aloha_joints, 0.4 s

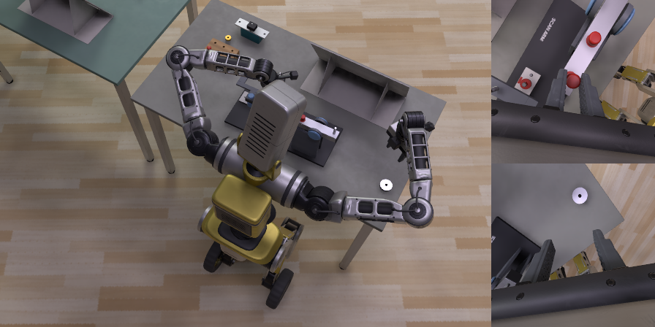R joints 144 69 -126 105 -69 100 62, 379 -360 275, 0 0 -100, -50 -87 -1, 54. L joints 121 46 -99 122 -68 66 6, 370 71 265, 16 -39 -91, -93 -37 0, 18. Torso joints 359. Base. Camera -574 -327 1826, 38 23 -90, 50 -86 -1
[2.111, 0.808, -1.731, 2.127, -1.179, 1.145, 0.106, 0.17, 2.513, 1.210, -2.196, 1.837, -1.209, 1.752, 1.086, 0.49, 0.359, 0.000, 0.000, 0.000]

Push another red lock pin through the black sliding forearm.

[2.047, 0.817, -1.778, 2.174, -1.283, 1.078, 0.136, 0.00, 2.513, 1.210, -2.196, 1.836, -1.208, 1.752, 1.085, 0.49, 0.359, 0.000, 0.000, 0.000]
